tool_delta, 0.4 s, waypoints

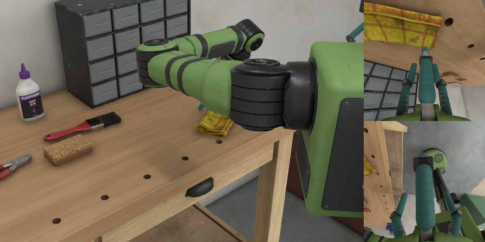R 430 412 957, 0 100 0, 100 0 -9, 102. L 67 600 1107, -39 91 15, 21 25 -95, 42. Camera 686, 0 51 86, 100 1 0

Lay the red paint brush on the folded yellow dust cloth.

R500500500 L359475533496510484506
